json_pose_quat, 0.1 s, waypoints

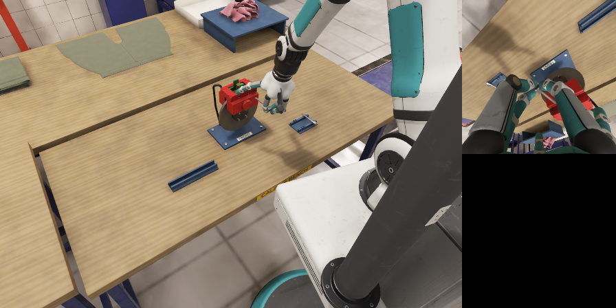R 564 42 234, 26 6 -96, 93 26 27, 150, tips 0 -18 147, 12 -3 149, 67 92 131, -69 95 130, -13 -3 150. Base. Camera -167 412 892, 64 -20 -74, -32 -95 -2
{"arm": {"position": [0.564, 0.042, 0.234], "rotation": [0.084, 0.601, 0.788, 0.105], "gripper": 0.150, "thumb": [0.000, -0.018, 0.147], "index": [0.012, -0.003, 0.149], "middle": [0.067, 0.092, 0.131], "ring": [-0.069, 0.095, 0.130], "little": [-0.013, -0.003, 0.150]}, "base": [0.000, 0.000, 0.000]}

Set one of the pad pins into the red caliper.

{"arm": {"position": [0.573, 0.082, 0.225], "rotation": [0.083, 0.600, 0.788, 0.107], "index": [0.004, -0.002, 0.145], "middle": [0.069, 0.095, 0.129], "ring": [-0.069, 0.095, 0.129], "little": [-0.003, -0.002, 0.145]}}
